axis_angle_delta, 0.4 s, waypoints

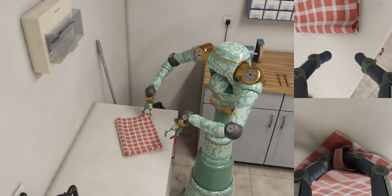R 294 -360 910, 28 14 -95, -44 90 1, 1, tips 0 -9 95, 0 3 93. L 360 -55 1002, 45 -35 -82, -72 40 -56, 24, tips 0 18 96, 0 -17 97. Camera 1179 923 2169, -46 -67 -58, -82 57 -1

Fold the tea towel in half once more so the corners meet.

right position: 0.0 0.0 0.1; gripper: 0.7; thumb: 0.0 -0.2 0.1; index: 0.0 0.5 0.3
left position: 0.0 0.0 0.0; thumb: 0.0 0.0 0.0; index: 0.0 0.0 0.0
